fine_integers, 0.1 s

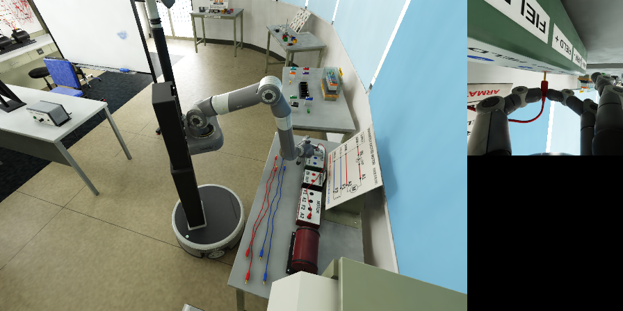R 745 -130 94, 88 28 -37, -32 94 -5, 6, tips 0 -18 157, 30 95 176, 0 12 160, -30 94 176. Base. Camera -4 -1007 1062, 16 70 -70, 97 -25 -3
74516,-13021,9399,-3542,19225,1700,638,0,-1753,15688,3034,9477,17589,0,1214,15960,-3034,9404,17636,0,0,0

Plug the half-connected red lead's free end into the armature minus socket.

74546,-13123,9781,-3516,19271,1721,0,0,-468,15002,3034,9490,17580,0,-986,14567,-3034,9389,17670,5,-1,3
